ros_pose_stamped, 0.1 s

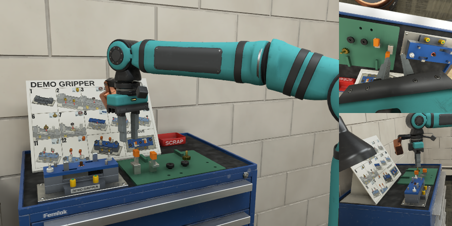R 573 218 114, 0 -1 -100, -18 98 -1, 30. Camera -133 594 323, 79 -58 -18, -59 -81 1
pose: {position: {x: 0.5729, y: 0.2180, z: 0.1137}, orientation: {x: 0.092, y: -0.996, z: 0.003, w: 0.002}}
gripper: {position: 0.0297}

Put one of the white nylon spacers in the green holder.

pose: {position: {x: 0.5843, y: 0.2659, z: 0.1051}, orientation: {x: -0.056, y: -0.998, z: -0.001, w: 0.000}}
